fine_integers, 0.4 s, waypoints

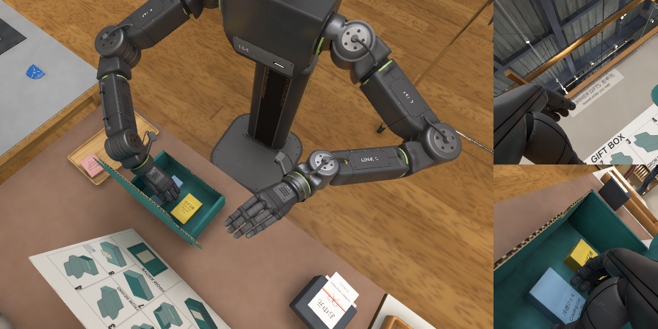R 543 -74 26, 1 0 -100, 13 99 0, 48, tips 13 9 105, 18 69 105, 3 70 106, -11 71 102, -23 72 92. L 584 192 308, 80 -33 -50, -46 19 -87, 81, tips 13 10 103, 18 -89 104, 3 -90 105, -10 -90 102, -24 -88 86. Base. Camera 709 240 861, -39 -16 -91, -50 87 6
54304,-7387,2583,2061,31283,38,4838,1305,867,10456,1796,6939,10526,348,6990,10553,-1064,7058,10192,-2334,7225,9192,58372,19173,30828,-12895,19309,-11201,8060,1268,1040,10329,1772,-8910,10423,336,-8963,10523,-1050,-9010,10211,-2363,-8797,8568,0,0,0

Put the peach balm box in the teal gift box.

54410,-7779,9402,2059,31279,36,4890,1330,794,10451,1793,6924,10525,352,7011,10556,-1060,7068,10187,-2321,7222,9195,58383,19169,30827,-12893,19309,-11198,8060,1265,1033,10331,1775,-8903,10426,331,-8953,10525,-1055,-9012,10209,-2367,-8789,8573,-1,10,0
